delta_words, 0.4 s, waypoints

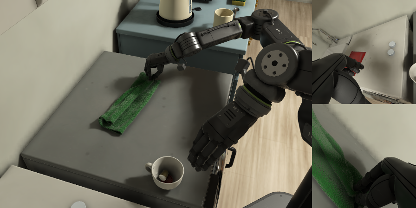R -23 705 892, -24 97 4, -96 -24 15, 0, tips 10 28 104, 21 39 104, 5 42 107, -8 36 47, -18 35 43. L 112 468 362, 0 100 0, 89 0 45, 81, tips 13 10 103, 18 -89 104, 3 -90 105, -11 -90 102, -24 -88 86. Camera 1586, 0 69 72, 100 0 0

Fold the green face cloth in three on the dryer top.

R right 5 near 2 tipaway 0 open 15t502494500i500517501m500515498r500498507l500499505 L right 0
